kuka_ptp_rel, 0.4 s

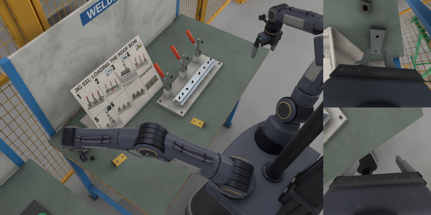R joints 29 3 3 99 -20 70 -2, 355 -426 163, 0 0 -100, -31 -95 0, 110. L joints 24 51 -18 48 25 55 115, 653 501 48, 47 -16 -87, 33 95 0, 38. Torso joints 480. Base. Camera -11 633 1085, 42 -40 -81, -70 -72 0

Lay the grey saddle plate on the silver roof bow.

L: PTP_REL {A1 -0.16, A2 -0.54, A3 -0.13, A4 0.88, A5 -0.08, A6 -0.14, A7 0.13}
L: GRIP(51.6)
